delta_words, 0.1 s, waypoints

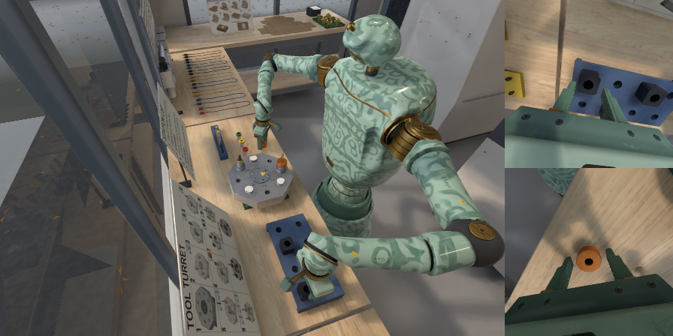R 30 806 931, -1 100 0, -39 -1 -92, 61. L 136 719 230, 0 100 0, -28 0 96, 48. Base. Camera 1621, -2 73 69, 100 3 0

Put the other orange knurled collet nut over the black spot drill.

R up 1 tipaway 0 close 40 L right 0 B500500500
